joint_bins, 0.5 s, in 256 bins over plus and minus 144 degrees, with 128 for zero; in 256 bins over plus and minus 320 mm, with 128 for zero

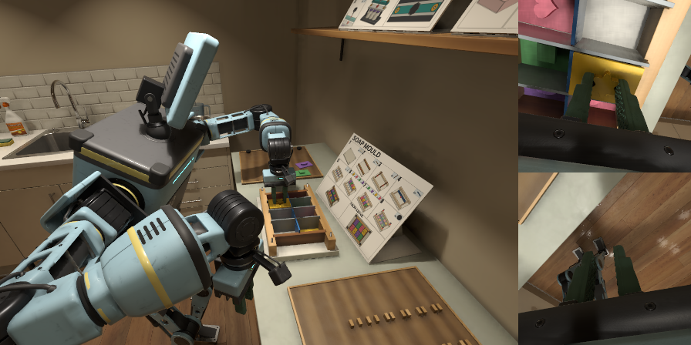R joints 153 69 -112 115 -73 96 58, 420 -360 200, 0 0 -100, -24 -97 0, 22. L joints 122 34 -94 112 95 -88 1, 449 120 102, 0 0 -100, -97 -24 0, 26. Torso joints 416. Base. Camera 519 -677 674, -15 86 -49, 99 15 -4

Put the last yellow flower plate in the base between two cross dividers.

128 128 128 128 128 128 128 51 127 128 127 128 127 129 128 0 128 128 128 128
